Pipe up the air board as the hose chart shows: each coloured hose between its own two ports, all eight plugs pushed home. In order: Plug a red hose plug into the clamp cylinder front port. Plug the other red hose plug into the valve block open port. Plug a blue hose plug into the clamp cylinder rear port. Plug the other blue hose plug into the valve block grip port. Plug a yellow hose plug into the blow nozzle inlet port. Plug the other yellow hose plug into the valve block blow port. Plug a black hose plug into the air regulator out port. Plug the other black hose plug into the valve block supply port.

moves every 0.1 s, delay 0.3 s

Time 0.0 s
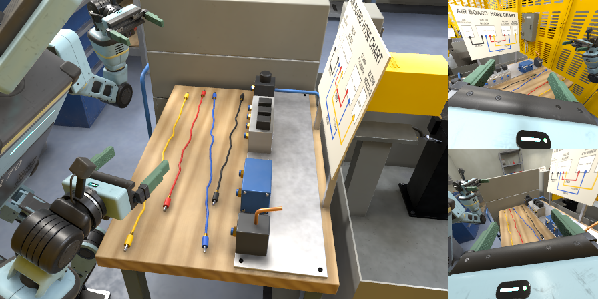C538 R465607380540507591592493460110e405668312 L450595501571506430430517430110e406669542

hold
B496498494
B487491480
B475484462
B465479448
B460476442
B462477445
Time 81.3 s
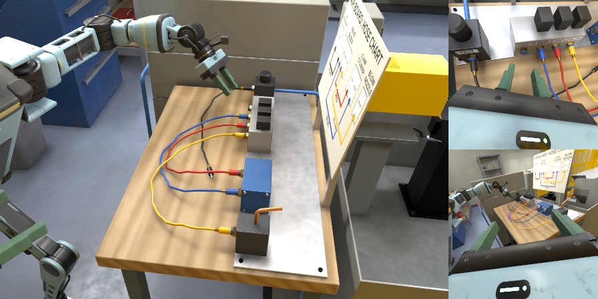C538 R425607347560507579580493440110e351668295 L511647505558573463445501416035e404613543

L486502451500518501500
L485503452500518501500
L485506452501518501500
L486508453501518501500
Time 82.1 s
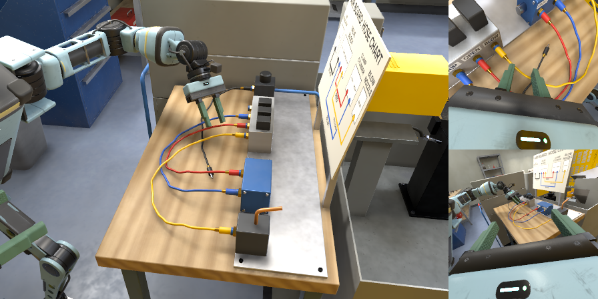C538 R425607347560507579580493440110e351668295 L498651462529576441410500456035e417615536

L493508480500508500500e511498492
L497503491
L499501498500501500500
hold
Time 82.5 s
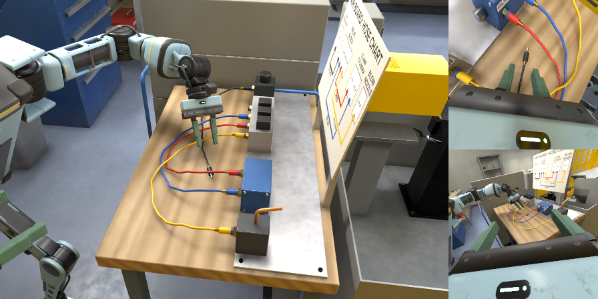C538 R425607347560507579580493440110e351668295 L494656449517577438403500474035e423616532

hold
hold
L502508491
L505517482
L506526477
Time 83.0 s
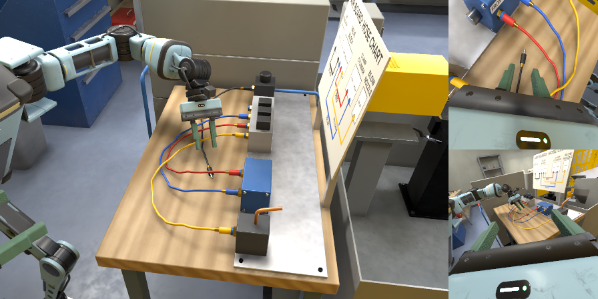C538 R425607347560507579580493440110e351668295 L493656448516577438403500475035e425616531

L505528478499500501500
L503521485
L502511493500500500500
L501504498
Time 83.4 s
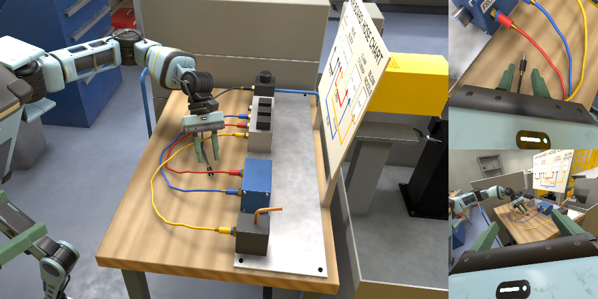C538 R425607347561507579580493440110e351668295 L496666439515576437403500476035e430619526

hold
hold
L500501500500500500465
hold
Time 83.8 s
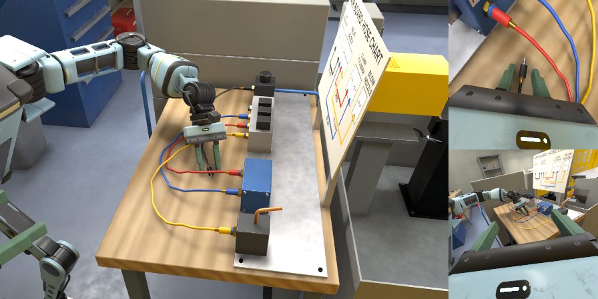C538 R425607347560507579580493440110e351668295 L496669437515576437403500476035e432619524

hold
hold
L499498500
L500488501500499500500
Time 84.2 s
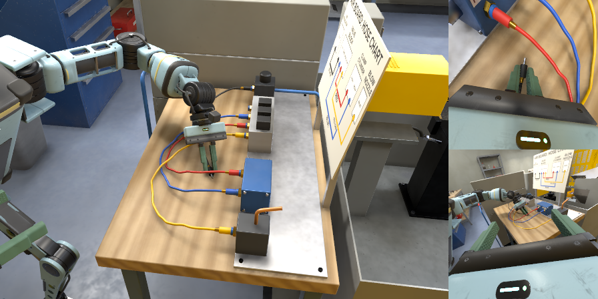C538 R425607347560507579580493440110e351668295 L496669437516576437403500475014e432619524

L502476503500497500500
L504467508500491500500
L506465514500485500500
L508469523500482500500
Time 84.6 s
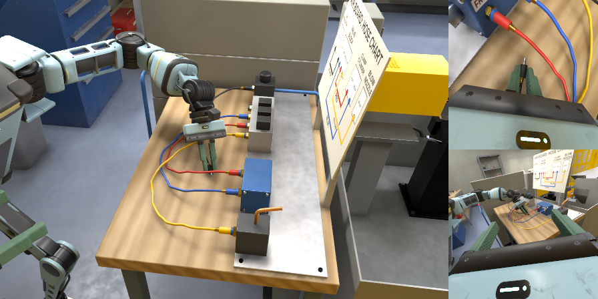C538 R425607347560507579580493440110e351668295 L496664438517576438404500474013e431618525

L508476530500482500500
L508485536500482500500
L508492539501482500500
L507497541501482500500
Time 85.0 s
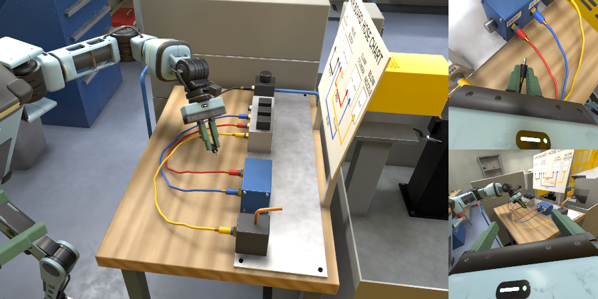C538 R425607347560507579580493440110e351668295 L499651447531576444413499451013e425615530

L507500542501482500500
L507500542500482500500
L506500542500482500500
L506500542501482500500
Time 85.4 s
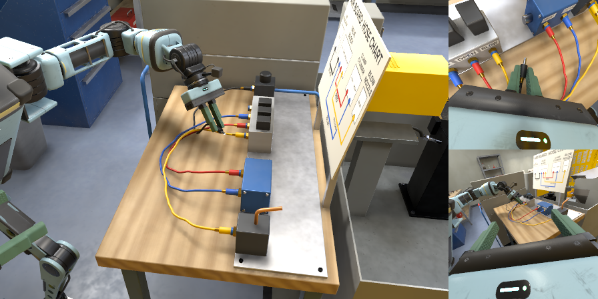C538 R425607347560507579580493440110e351668295 L503649464545577454429500429013e417614537

L506500542501482500500
L507501542501482500500
L508503542501482500500
L510508540501482500500
